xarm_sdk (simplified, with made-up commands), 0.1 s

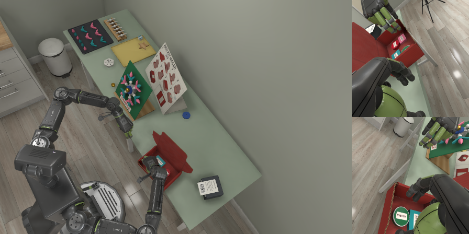R 461 -124 984, 0 -1 -100, 13 99 -1, 60, tips 15 9 124, 24 85 125, 7 85 125, -10 40 66, -22 39 59. L 461 147 984, 0 0 -100, -11 99 -1, 56, tips 15 -12 124, 23 -82 126, 6 -82 125, -10 -40 66, -21 -39 60. Base. Camera 231 -486 2444, 34 33 -88, 81 -57 10
right.set_servo_cartesian([460.5, -124.1, 984.1, -179.5, 0.3, 172.5])
right.set_gripper_position(535)
right.move_thumb(15.0, 9.2, 124.0)
right.move_index(24.1, 84.7, 125.2)
right.move_middle(6.8, 84.6, 125.1)
right.move_ring(-9.8, 40.2, 65.9)
right.move_little(-21.6, 38.7, 59.1)
left.set_servo_cartesian([460.5, 146.7, 983.7, -179.7, 0.2, -173.6])
left.set_gripper_position(493)
left.move_thumb(15.1, -11.5, 124.4)
left.move_index(23.5, -82.4, 125.7)
left.move_middle(6.1, -82.0, 125.3)
left.move_ring(-10.1, -40.1, 66.4)
left.move_little(-21.4, -38.9, 59.9)
base.move(0.0, 0.0, 0.0)

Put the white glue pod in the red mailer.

right.set_servo_cartesian([463.6, -131.2, 981.6, -179.9, 0.1, 172.5])
right.set_gripper_position(539)
right.move_thumb(15.0, 9.3, 124.0)
right.move_index(24.1, 84.6, 125.1)
right.move_middle(6.7, 85.1, 125.1)
right.move_ring(-9.9, 40.2, 65.9)
right.move_little(-21.3, 38.8, 58.7)
left.set_servo_cartesian([463.4, 139.5, 983.4, -180.2, 0.0, -173.7])
left.set_gripper_position(492)
left.move_thumb(15.2, -11.2, 124.4)
left.move_index(23.5, -82.8, 125.7)
left.move_middle(6.1, -82.1, 125.3)
left.move_ring(-10.2, -39.9, 65.9)
left.move_little(-21.3, -38.9, 60.1)
base.move(0.0, 1.8, 0.0)
